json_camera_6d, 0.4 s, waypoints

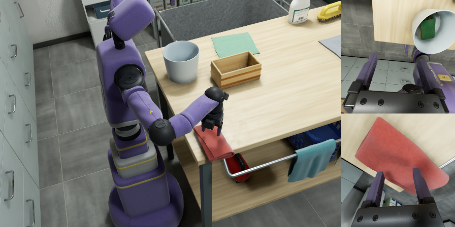R 150 62 1235, 3 67 74, 91 28 -29, 48. L -4 -499 1458, 8 71 70, 31 65 -69, 68. Camera 979, -9 -71 -70
{"right": {"position": [0.150, 0.062, 1.235], "rotation": [0.404, -0.688, 0.603, 0.914, 0.280, -0.293], "gripper": 0.048}, "left": {"position": [-0.004, -0.499, 1.458], "rotation": [0.947, -0.275, 0.164, 0.309, 0.651, -0.693], "gripper": 0.068}}

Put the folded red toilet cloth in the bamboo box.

{"right": {"position": [0.165, 0.088, 1.176], "rotation": [0.696, -0.605, 0.386, 0.707, 0.672, -0.221], "gripper": 0.048}, "left": {"position": [-0.004, -0.499, 1.457], "rotation": [0.947, -0.276, 0.163, 0.309, 0.651, -0.693], "gripper": 0.068}}
